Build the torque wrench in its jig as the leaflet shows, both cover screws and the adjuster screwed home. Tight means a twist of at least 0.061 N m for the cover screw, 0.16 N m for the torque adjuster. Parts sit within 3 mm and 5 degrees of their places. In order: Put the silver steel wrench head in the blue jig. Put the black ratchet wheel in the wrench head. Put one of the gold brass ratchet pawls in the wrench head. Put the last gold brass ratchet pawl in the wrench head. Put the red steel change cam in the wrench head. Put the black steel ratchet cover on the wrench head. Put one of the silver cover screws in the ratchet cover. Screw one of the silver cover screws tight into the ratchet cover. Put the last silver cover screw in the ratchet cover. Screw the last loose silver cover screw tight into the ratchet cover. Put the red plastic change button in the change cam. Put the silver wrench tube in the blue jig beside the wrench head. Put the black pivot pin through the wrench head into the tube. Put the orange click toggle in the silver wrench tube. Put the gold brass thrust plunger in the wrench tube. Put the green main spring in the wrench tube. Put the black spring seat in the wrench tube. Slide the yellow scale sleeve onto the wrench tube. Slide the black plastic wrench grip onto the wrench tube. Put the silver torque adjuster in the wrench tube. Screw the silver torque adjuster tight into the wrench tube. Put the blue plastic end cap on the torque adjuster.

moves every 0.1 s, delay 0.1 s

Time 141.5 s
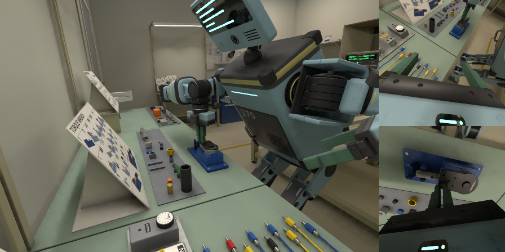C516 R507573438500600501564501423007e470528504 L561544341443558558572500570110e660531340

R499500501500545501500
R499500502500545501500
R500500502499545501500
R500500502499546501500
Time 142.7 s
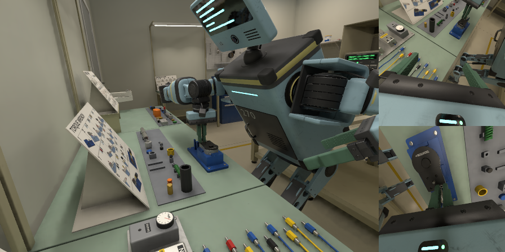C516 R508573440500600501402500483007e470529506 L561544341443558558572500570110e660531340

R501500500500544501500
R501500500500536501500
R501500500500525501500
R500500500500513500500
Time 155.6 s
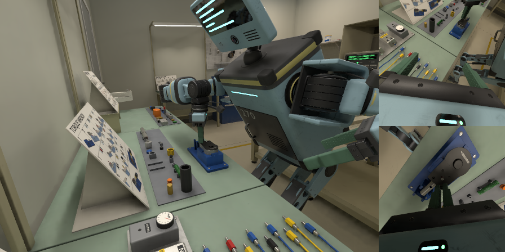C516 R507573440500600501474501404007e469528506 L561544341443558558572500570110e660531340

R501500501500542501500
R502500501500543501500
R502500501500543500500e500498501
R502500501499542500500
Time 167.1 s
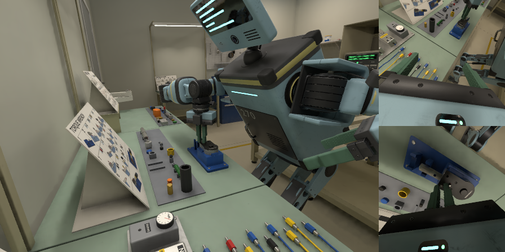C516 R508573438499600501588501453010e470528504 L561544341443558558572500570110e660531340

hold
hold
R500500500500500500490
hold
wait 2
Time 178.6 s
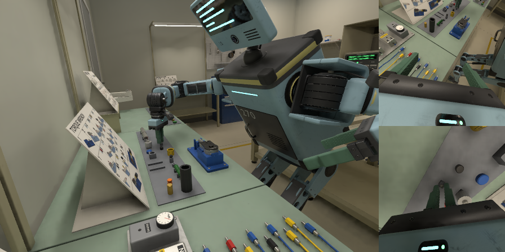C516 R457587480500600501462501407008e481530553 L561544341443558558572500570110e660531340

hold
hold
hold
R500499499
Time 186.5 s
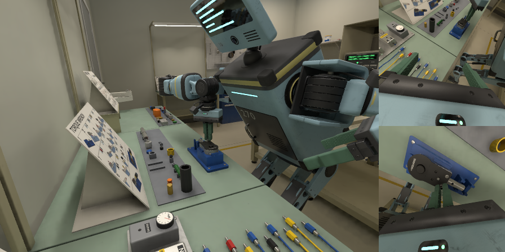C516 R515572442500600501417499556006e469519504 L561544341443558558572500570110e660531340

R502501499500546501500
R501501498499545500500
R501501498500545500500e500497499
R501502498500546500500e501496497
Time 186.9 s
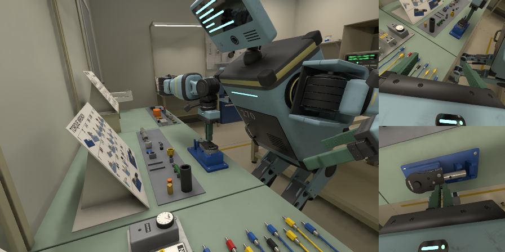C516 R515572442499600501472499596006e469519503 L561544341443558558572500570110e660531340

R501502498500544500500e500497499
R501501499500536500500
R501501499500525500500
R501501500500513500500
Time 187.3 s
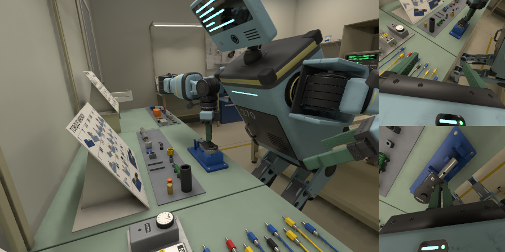C516 R515572441499600501531499595006e470517502 L561544341443558559572500570110e660531340

R501501500500504500500
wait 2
R501500500
R501499500500499499514
R501499500500499499504
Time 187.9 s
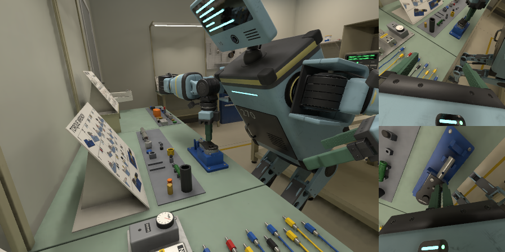C516 R515572441499600501538499592006e470517502 L561544341443558558572500570110e660531340

hold
hold
R500500500500500500500
R500498500
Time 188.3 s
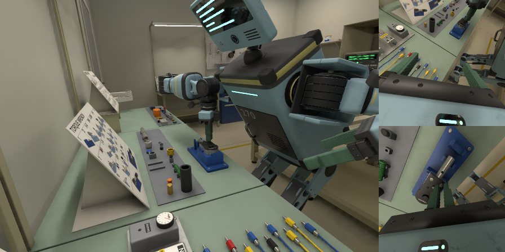C516 R516572441500600501538499593010e470517502 L561544341443558558572500570110e660531340

R499496500500499500500
R499496500500491500500
R500498501500482500500
R501500501500471500500
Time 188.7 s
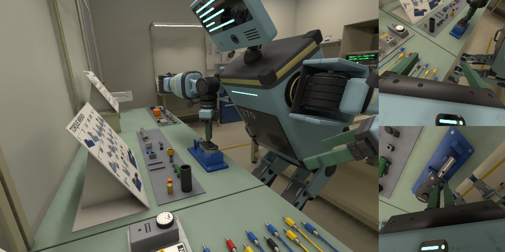C516 R515570441500600501529499596010e470516503 L561544341443558558572500570110e660531340

R501500501500463500500
R500500502500460500500
R500500502500459500500
R500501501500459499500e500500502
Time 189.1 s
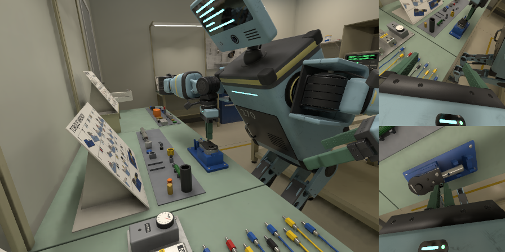C516 R515570442499600501474499596010e470518503 L561544341443558558572500570110e660531340

R499501501500460499500
R499500501500460500500
R499500501500459500500
R499500500500459500500
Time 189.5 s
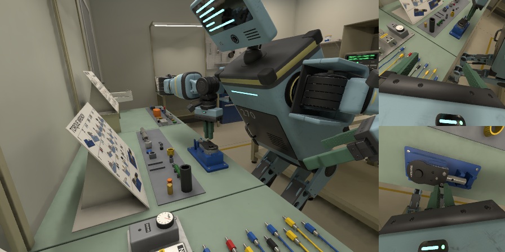C516 R515571442499600501422499563010e470519504 L561544341443558558572500570110e660530340

R498500500501459500500
R498499501501459500500
R498499501500459499500
R499500500500459499500e500500502
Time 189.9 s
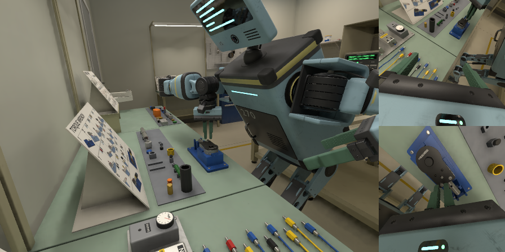C516 R514570442499600501400499504010e469520504 L561544341443558558572500570110e660530340

R499501499500460500500
R498500499500460500500
R498500500500459499500
R498500500500459499500
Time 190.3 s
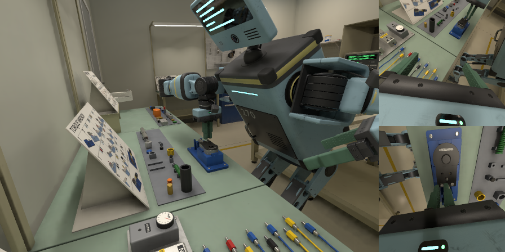C516 R514570442499600501416500445010e469521504 L561544341443558559572500570110e661530340

R499500499500461500500
R500500499500468500500
R500500499500477500500
R500500500500488500500
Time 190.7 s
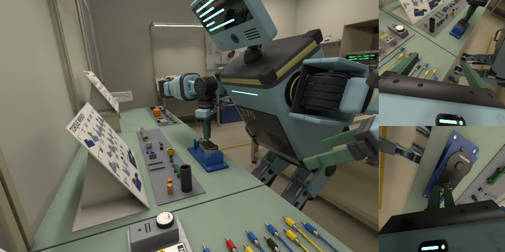C516 R514570442500600501456500410010e469522504 L561544341443558558572500570110e661530340

R500500500500496500500
hold
hold
R500502500
R499503500
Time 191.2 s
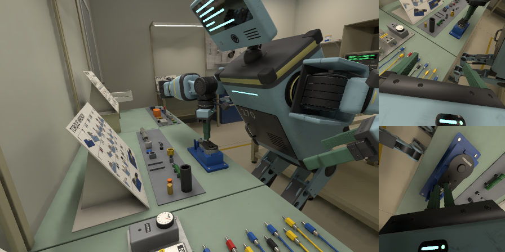C516 R513570442500600501463500407010e469523504 L561544341443558558572500570110e661530340

R499504500
R500504500
R500503500
R500502500
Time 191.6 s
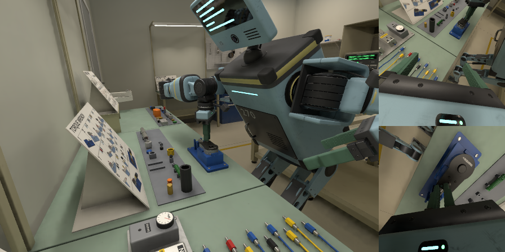C516 R513572442500600501463500407010e470524505 L561544341443558558572500570110e661530340

hold
hold
hold
R500500500500500500490
hold
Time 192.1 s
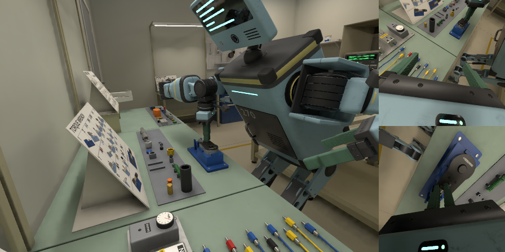C516 R513573442500600501463500407010e470524505 L561544341443558558572500570110e661530340

hold
hold
R500500500500502500500e500496499
R500500500500510500500
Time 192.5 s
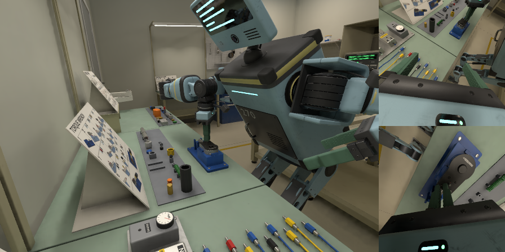C516 R513573442500600501462500407007e470524505 L561544341443558558572500570110e661530340

R501500500500520500500
R501500501500531500500
R501501501500541500500
R502501501500545501500
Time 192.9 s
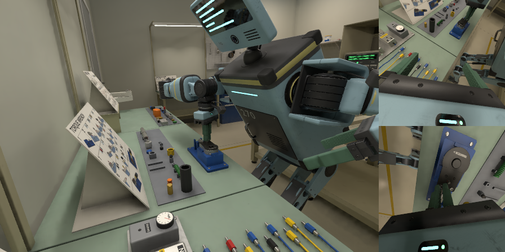C516 R513573442500600501431500428007e469523505 L561544341443558558572500570110e660531340

R502500501500545501500e500496499
R502501500500545500500e500496500
R502501500500545500500e500498500
R502501500500545500500e500499499
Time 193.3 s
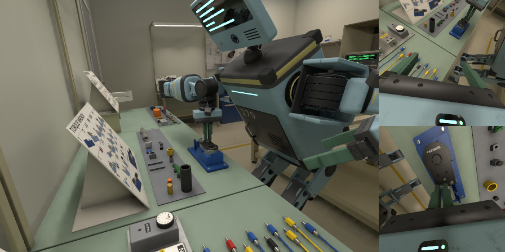C516 R514573442499600501401500489007e469522504 L561544341443558559572500570110e660530340

R502501500500545500500
R502500499500545501500
R501500499500545501500
R501501499499546500500
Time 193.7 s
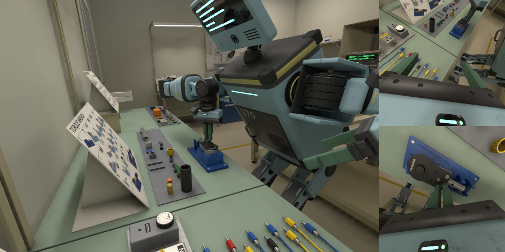C516 R515573442499600501417499555007e469522504 L561544341443558558572500570110e660530340

R501501498499546500500e500497499
R501501498500545501500
R500501498500545501500
R500501498500545500500
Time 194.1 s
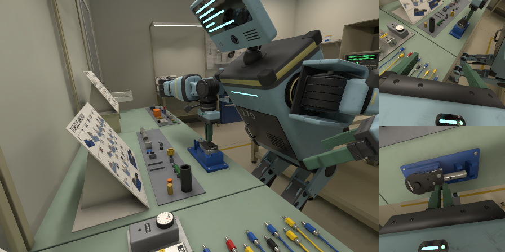C516 R515573442499600501472499596007e469521503 L561544341443558558572500570110e660531340

R500501498500544500500
R500500498500536500500
R500500498500525500500
R500500499499514500500
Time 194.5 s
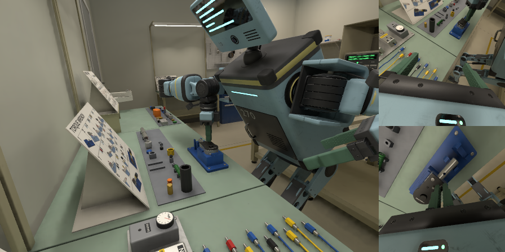C516 R515573441500600501530499595007e470521502 L561544341443558558572500570110e660531340

hold
R500500499500500500500
hold
R500500499500500500514
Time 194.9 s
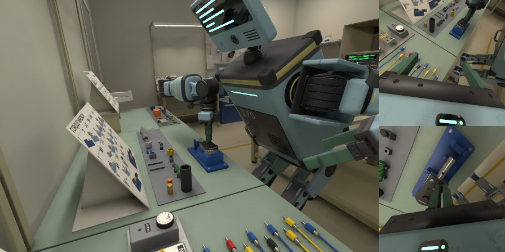C516 R515573441500600501538499593007e470521502 L561544341443558558572500570110e660531340

R500500499500500500504
hold
R500497498
R501494499500498500500
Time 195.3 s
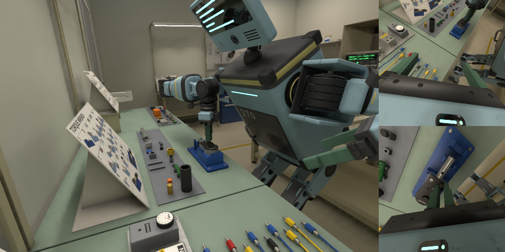C516 R515573441500600501538499593011e470521502 L561544341443558558572500570110e660531340

R501495500500490500500
R500497501500480500500e500496501
R500499502500468500500e500497502
R500500502500459500500
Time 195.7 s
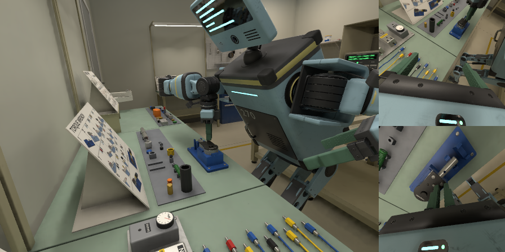C516 R515571441499600501516499599011e470520502 L561544341443558558572500570110e660531340

R500500502500455499500
R499499502500455499500
R499499502500455500500
R499500501500455500500
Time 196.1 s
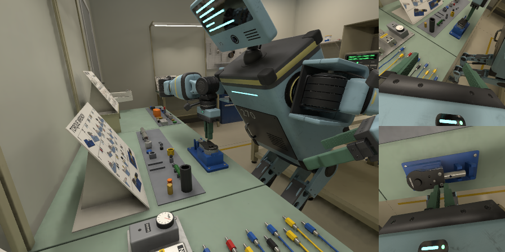C516 R515570442500600501451499587011e470521503 L561544341443558558572500570110e660531340

R499500501500454500500e500500502
R498500501500454500500e500499502
R498500501500455499500e500501502
R498500500501455499500
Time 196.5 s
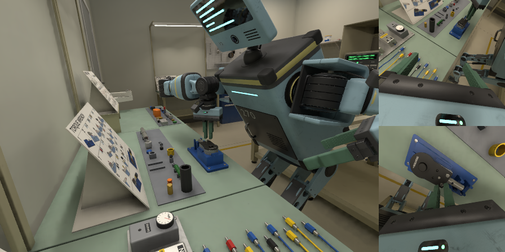C516 R515571442499600501406499535011e469521504 L561544341443558558572500570110e660531340

R498500500500455500500
R499500500500455500500
R499500500500454499500
R499500499500454499500e500501501
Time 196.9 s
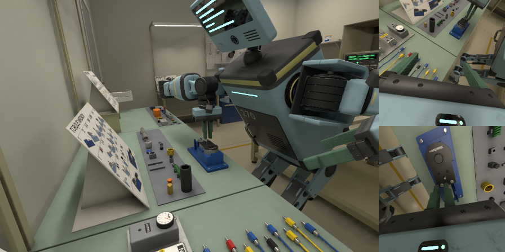C516 R514570442499600501406500467011e469523504 L561544341443558558572500570110e660531340

R498501499500455500500e500499500
R499501499500456500500e500500499
R500500499500464500500
R499500499500475500500
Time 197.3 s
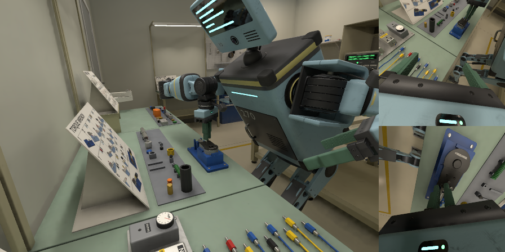C516 R513571442499600501447500415011e469523504 L561544341443558558572500570110e660531340

R500501500500486500500
R500500500
hold
hold
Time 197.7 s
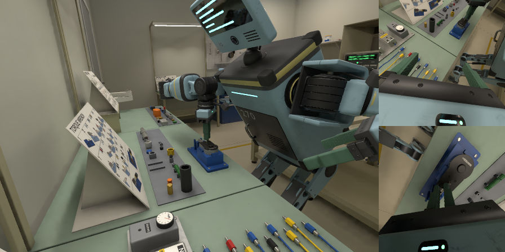C516 R513571442499600500463500407011e469524504 L561544341443558558572500570110e660531340

R499502500
R499504501
R500505501
R501504500
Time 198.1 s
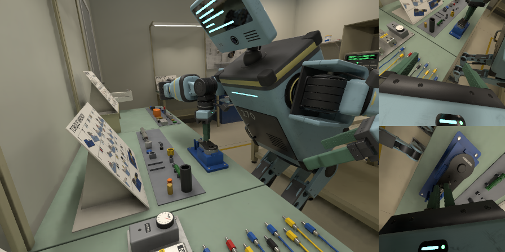C516 R513572442499600501463500407011e469524504 L561544341443558558572500570110e660531340

hold
R500501500
R500501500
hold
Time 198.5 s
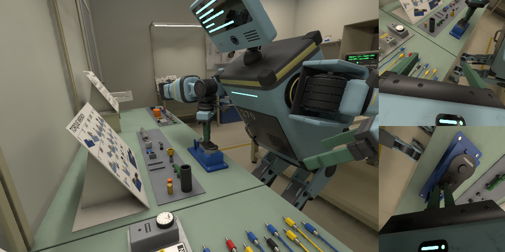C516 R513573442499600501463500407011e469525504 L561544341443558558572500570110e660531340

hold
R500500500500500500489
hold
hold
hold
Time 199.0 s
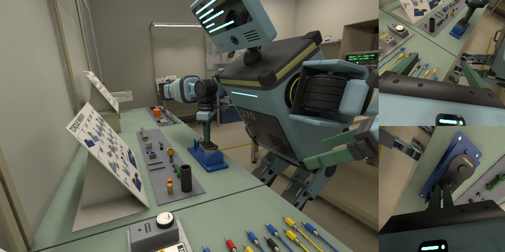C516 R513573442499600500463500407007e469525504 L561544341443558558572500570110e660531340

R500500500501502500500
R500500500500510500500
R500500500500520500500
R500500501500532500500
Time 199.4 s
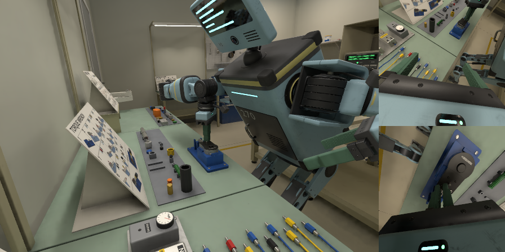C516 R513573442499600501453500412007e469525504 L561544341443558558572500570110e660531340

R501501501500541500500
R501501501500544501500
R502500500500545501500e500497500
R502500500500545500500e500497500
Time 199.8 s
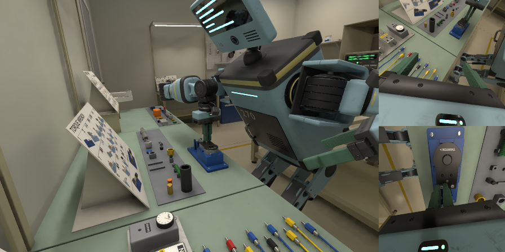C516 R514573442499600501410500456007e469526504 L561544341443558558572500570110e660531340

R502501500499545500500e500498500
R502500500500546501500
R502500500500545501500
R501500500500545500500
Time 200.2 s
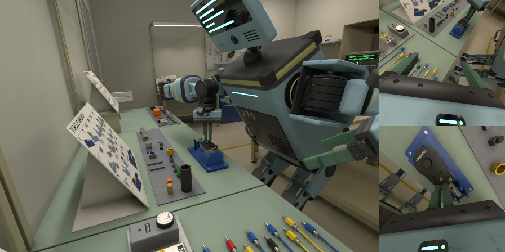C516 R514573442499600501403499524007e469524504 L561544341443558558572500570110e660531340

R501500499500545500500
R501500499500546501500
R502500499500546501500
R501500498500545500500
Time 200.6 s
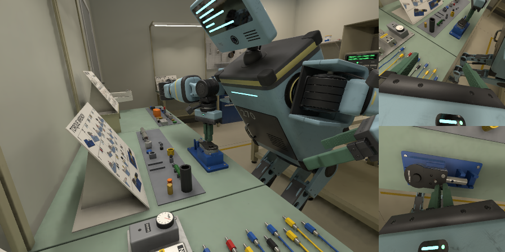C516 R515573442499600501441499581007e469525503 L561544341443558558572500570110e660531340

R501500498500545500500e500496499
R501500498499545501500
R501500498499543501500
R500500498500536500500
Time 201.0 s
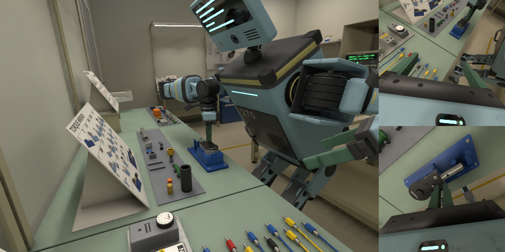C516 R515573441499600501506499600007e470524503 L561544341443558559572500570110e660531340

R500500498500526500500
R500500499500514500500
hold
hold
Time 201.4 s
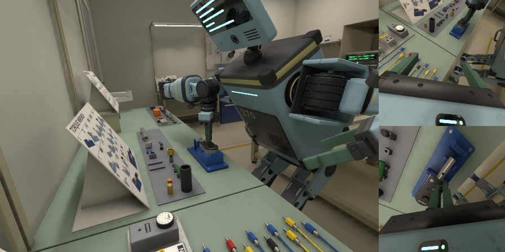C516 R515573441499600501538499593007e470524502 L561544341443558558572500570110e660531340

R501500499499500500514
R501500499499500500504
hold
R499497499
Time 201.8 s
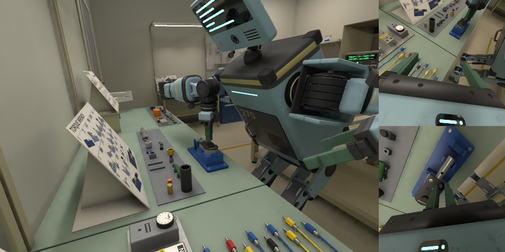C516 R515573441499600501538500592011e470524502 L561544341443558558572500570110e660531340

R500494500500498500500
R500494501500491500500
R500497501500482499500
R500499501501471499500
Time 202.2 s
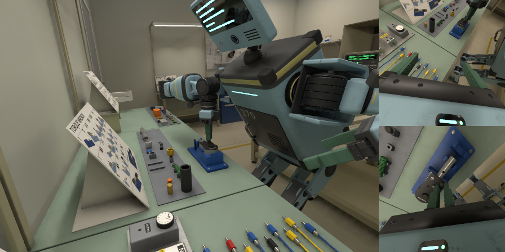C516 R515571441499600501529500596011e470523502 L561544341443558558572500570110e660531340

R500500501501463500500e500498500
R500500501500460500500
R500500502500459500500
R500500502500459499500
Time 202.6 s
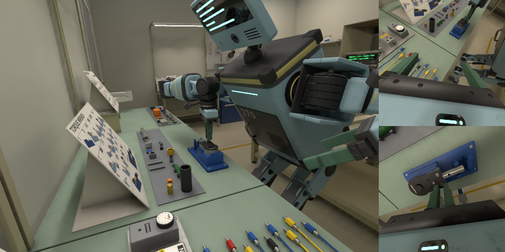C516 R515571442499600501473499596011e470523502 L561544341443558559572500570110e661530340

R499499501500459499500
R498500501500459500500
R498500501500459500500
R499500501500460499500
